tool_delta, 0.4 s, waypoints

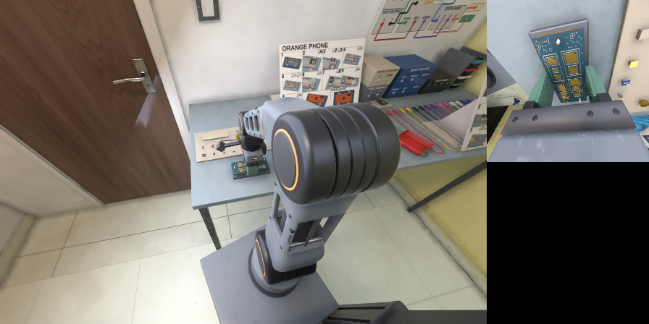R 26 513 413, 0 100 0, -21 0 98, 55. Base. Head -27 51. Camera 545, 0 77 64, 100 0 0

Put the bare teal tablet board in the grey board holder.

R500500501500500500515 B500500500 E501499
